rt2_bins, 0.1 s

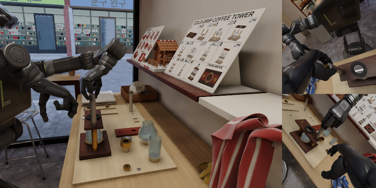R 362 -181 1033, 0 1 -100, 82 57 0, 63, tips 15 8 125, 24 85 126, 6 86 126, -10 40 66, -22 39 59. L 436 -17 1052, 0 -1 -100, 86 51 0, 12, tips 27 -33 124, 24 -63 126, 5 -57 124, -10 -42 57, -22 -41 51. Base. Camera 642 -770 1281, 0 96 -27, 100 1 2

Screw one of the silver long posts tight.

0 128 128 128 128 128 128 88 128 128 128 128 128 128 128 128 128 128 128 128 128 128 128 128 128 128 128 128 129 255 130 130 129 128 126 129 128 127 128 128 128 128 128 128 128 128 128 128
